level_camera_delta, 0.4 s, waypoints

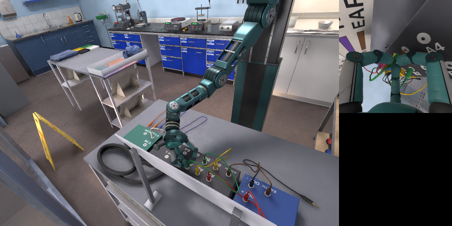R 2 600 428, 35 74 -57, 60 29 75, 10, tips 0 -14 136, 10 6 134, -12 7 136. Base. Camera 1503, -7 60 79, 99 12 0

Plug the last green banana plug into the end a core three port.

R498501502501502499496t500503499i500500500m502497498 B500500500
